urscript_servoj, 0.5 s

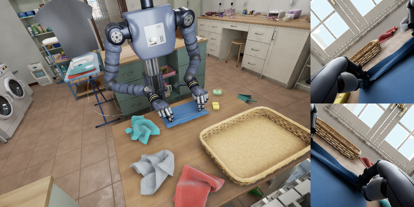R joints -9 25 -39 114 -46 -39 65, 460 -99 20, 57 8 -82, 81 12 57, 0, tips 15 43 123, 23 53 125, 6 53 124, -10 43 56, -22 42 51. L joints -11 22 -36 114 -46 -38 61, 459 97 20, 57 -7 -82, -81 11 -57, 0, tips 17 -43 126, 27 -54 126, 7 -48 125, -10 -43 56, -22 -41 51. Torso joints 797. Base. Camera 1017 -300 584, -78 19 -59, 34 93 -15
servoj([-0.1534, 0.4340, -0.6721, 1.9891, -0.8009, -0.6883, 1.1309]) # right
rq_move(255) # right
set_thumb([0.015, 0.043, 0.123]) # right
set_index([0.023, 0.053, 0.125]) # right
set_middle([0.006, 0.053, 0.124]) # right
set_ring([-0.010, 0.043, 0.056]) # right
set_little([-0.022, 0.042, 0.051]) # right
servoj([-0.1901, 0.3774, -0.6257, 1.9886, -0.8041, -0.6668, 1.0631]) # left
rq_move(255) # left
set_thumb([0.017, -0.043, 0.126]) # left
set_index([0.027, -0.054, 0.126]) # left
set_middle([0.007, -0.048, 0.125]) # left
set_ring([-0.010, -0.043, 0.056]) # left
set_little([-0.022, -0.041, 0.051]) # left
set_torso([0.797])
set_base([0.000, 0.000, 0.0000])

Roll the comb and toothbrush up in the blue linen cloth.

servoj([-0.1509, 0.4348, -0.6725, 1.9919, -0.7961, -0.6913, 1.1266]) # right
set_thumb([0.017, 0.058, 0.116]) # right
set_index([0.021, 0.045, 0.121]) # right
set_middle([0.005, 0.046, 0.120]) # right
set_ring([-0.010, 0.042, 0.057]) # right
set_little([-0.021, 0.041, 0.052]) # right
servoj([-0.1868, 0.3788, -0.6256, 1.9914, -0.7969, -0.6697, 1.0583]) # left
rq_move(254) # left
set_thumb([0.017, -0.067, 0.115]) # left
set_index([0.021, -0.042, 0.121]) # left
set_middle([0.005, -0.040, 0.120]) # left
set_ring([-0.010, -0.042, 0.057]) # left
set_little([-0.021, -0.041, 0.052]) # left
